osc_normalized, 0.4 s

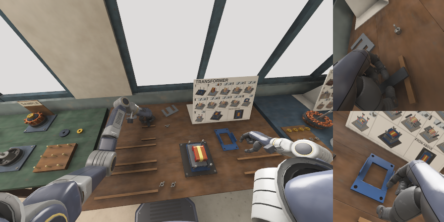R 310 -444 887, 1 18 -98, 100 -2 1, 24, tips 15 20 124, 15 74 125, 6 43 74, -10 41 66, -21 39 59. L 571 71 808, 1 -3 -100, -17 98 -3, 7, tips 18 -31 107, 18 -61 108, 6 -45 63, -10 -42 56, -22 -42 51. Base. Camera 110 -10 1453, 65 -7 -76, -10 -99 0

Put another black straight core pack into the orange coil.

[0.000, 0.000, 0.000, 0.000, 0.000, 0.000, 0.50, 0.000, 0.000, 0.000, 0.000, 0.000, 0.000, 0.000, 0.000, 0.000, 0.000, 0.000, 0.000, 0.000, 0.000, 0.000, -0.089, -0.020, -0.003, 0.004, -0.003, -0.119, 1.00, 0.000, 0.000, 0.000, 0.000, 0.000, 0.000, 0.000, 0.000, 0.000, 0.000, 0.000, 0.000, 0.000, 0.000, 0.000, 0.000, 0.000, 0.000]
